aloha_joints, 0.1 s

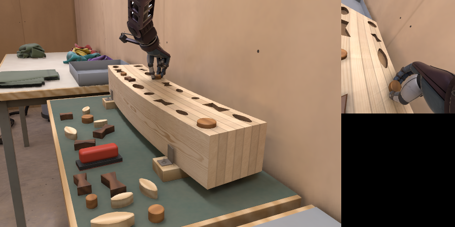R joints 79 39 -116 85 38 -35 74, 578 -159 919, 2 0 -100, 99 16 2, 23, tips 13 21 104, 20 57 105, 5 57 105, -8 36 47, -18 35 43. Torso joints 789. Base. Camera -178 -921 1126, 70 64 -31, 68 -73 1
[1.385, 0.675, -2.024, 1.489, 0.655, -0.618, 1.297, 0.29, 0.013, 0.021, 0.104, 0.020, 0.057, 0.105, 0.005, 0.057, 0.105, -0.008, 0.036, 0.047, -0.018, 0.035, 0.043, 0.789, 0.000, 0.000, 0.000]

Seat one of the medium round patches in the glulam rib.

[1.381, 0.675, -2.024, 1.486, 0.650, -0.616, 1.299, 0.10, 0.013, 0.023, 0.104, 0.020, 0.055, 0.105, 0.005, 0.056, 0.104, -0.008, 0.036, 0.047, -0.018, 0.035, 0.043, 0.789, 0.000, 0.000, 0.000]
